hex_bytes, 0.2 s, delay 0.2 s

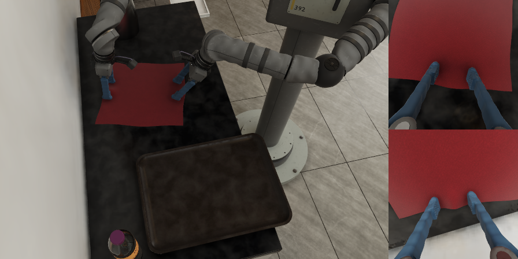R -310 946 769, -14 99 0, -2 0 -100, 60. L -59 944 765, -53 85 1, 3 0 100, 60. Camera 1865, 0 85 53, 100 0 0

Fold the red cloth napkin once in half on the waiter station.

7FA7EE802800800800A2A7FD8118007FB801809ACD
